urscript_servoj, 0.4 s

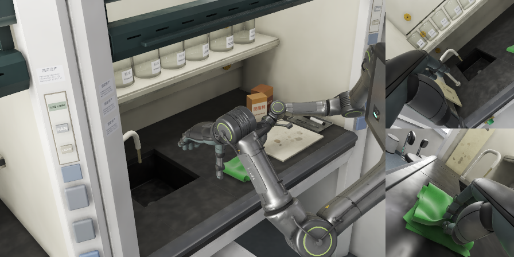R joints -4 43 94 92 -50 -62, 524 -430 34, 27 26 -93, 67 64 38, 1, tips 18 49 145, 25 66 148, 5 69 148, -15 66 145, -33 68 130. L joints 50 32 103 68 -96 -12, 686 203 426, 15 -20 -97, -55 80 -25, 114, tips 18 13 147, 25 -124 148, 5 -125 149, -15 -125 145, -33 -123 122. Torso joints 879. Camera 621 1296 1117, 8 -88 -47, -100 -7 -5
servoj([-0.0728, 0.7457, 1.6358, 1.6061, -0.8711, -1.0819]) # right
rq_move(252) # right
set_thumb([0.018, 0.049, 0.145]) # right
set_index([0.025, 0.066, 0.148]) # right
set_middle([0.005, 0.069, 0.148]) # right
set_ring([-0.015, 0.066, 0.145]) # right
set_little([-0.033, 0.068, 0.130]) # right
servoj([0.8731, 0.5571, 1.8040, 1.1846, -1.6812, -0.2027]) # left
rq_move(0) # left
set_thumb([0.018, 0.013, 0.147]) # left
set_index([0.025, -0.124, 0.148]) # left
set_middle([0.005, -0.125, 0.149]) # left
set_ring([-0.015, -0.125, 0.145]) # left
set_little([-0.033, -0.123, 0.122]) # left
set_torso([0.879])

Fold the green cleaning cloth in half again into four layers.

servoj([-0.0550, 0.8032, 1.7313, 1.5704, -0.8707, -0.9365]) # right
rq_move(254) # right
set_thumb([0.019, 0.051, 0.145]) # right
set_index([0.025, 0.065, 0.147]) # right
set_ring([-0.015, 0.065, 0.145]) # right
